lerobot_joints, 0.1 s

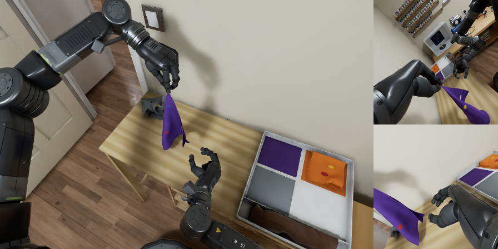R joints 50 30 -79 125 -18 -77 152, 465 20 995, 57 75 -33, 80 -59 3, 27, tips 15 26 125, 24 68 126, 6 68 126, -10 40 66, -21 39 59. L joints -67 146 81 58 152 -84 -69, 530 144 1198, -3 -26 -97, 10 96 -26, 0, tips 12 -40 125, 24 -48 125, 6 -48 125, -10 -43 56, -22 -42 51. Torso joints 312. Base. Camera 182 -123 1613, 50 31 -81, 47 -88 -5
{"right_j1.pos": 50.4, "right_j2.pos": 29.7, "right_j3.pos": -79.3, "right_j4.pos": 124.8, "right_j5.pos": -18.2, "right_j6.pos": -77.2, "right_j7.pos": 152.2, "right_grip.pos": 29, "right_thumb_x.pos": 15.0, "right_thumb_y.pos": 25.7, "right_thumb_z.pos": 124.6, "right_index_x.pos": 23.6, "right_index_y.pos": 67.9, "right_index_z.pos": 125.5, "right_middle_x.pos": 6.3, "right_middle_y.pos": 68.3, "right_middle_z.pos": 125.8, "right_ring_x.pos": -9.7, "right_ring_y.pos": 40.0, "right_ring_z.pos": 66.3, "right_little_x.pos": -21.4, "right_little_y.pos": 38.7, "right_little_z.pos": 59.3, "left_j1.pos": -67.0, "left_j2.pos": 145.5, "left_j3.pos": 81.4, "left_j4.pos": 58.0, "left_j5.pos": 152.0, "left_j6.pos": -84.0, "left_j7.pos": -69.2, "left_grip.pos": 0, "left_thumb_x.pos": 12.5, "left_thumb_y.pos": -39.8, "left_thumb_z.pos": 124.6, "left_index_x.pos": 24.5, "left_index_y.pos": -47.8, "left_index_z.pos": 124.9, "left_middle_x.pos": 5.8, "left_middle_y.pos": -48.0, "left_middle_z.pos": 124.8, "left_ring_x.pos": -10.1, "left_ring_y.pos": -43.1, "left_ring_z.pos": 55.9, "left_little_x.pos": -21.7, "left_little_y.pos": -41.7, "left_little_z.pos": 50.9, "t1.pos": 312.0, "forward.pos": 0.0, "left.pos": 0.0, "turn_left.pos": 0.0}

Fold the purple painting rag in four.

{"right_j1.pos": 48.7, "right_j2.pos": 20.8, "right_j3.pos": -79.3, "right_j4.pos": 121.1, "right_j5.pos": -22.7, "right_j6.pos": -87.4, "right_j7.pos": 152.9, "right_grip.pos": 29, "right_thumb_x.pos": 15.2, "right_thumb_y.pos": 26.0, "right_thumb_z.pos": 125.0, "right_index_x.pos": 23.6, "right_index_y.pos": 67.8, "right_index_z.pos": 125.5, "right_middle_x.pos": 6.3, "right_middle_y.pos": 68.8, "right_middle_z.pos": 125.0, "right_ring_x.pos": -9.8, "right_ring_y.pos": 39.6, "right_ring_z.pos": 66.0, "right_little_x.pos": -21.3, "right_little_y.pos": 38.6, "right_little_z.pos": 59.4, "left_j1.pos": -66.9, "left_j2.pos": 145.5, "left_j3.pos": 81.4, "left_j4.pos": 58.0, "left_j5.pos": 152.0, "left_j6.pos": -84.1, "left_j7.pos": -69.2, "left_grip.pos": 0, "left_thumb_x.pos": 15.9, "left_thumb_y.pos": -54.2, "left_thumb_z.pos": 119.6, "left_index_x.pos": 21.6, "left_index_y.pos": -41.9, "left_index_z.pos": 122.6, "left_middle_x.pos": 5.6, "left_middle_y.pos": -43.8, "left_middle_z.pos": 122.6, "left_ring_x.pos": -10.1, "left_ring_y.pos": -42.8, "left_ring_z.pos": 55.7, "left_little_x.pos": -21.0, "left_little_y.pos": -40.9, "left_little_z.pos": 51.6, "t1.pos": 311.5, "forward.pos": 0.0, "left.pos": 0.0, "turn_left.pos": 0.0}
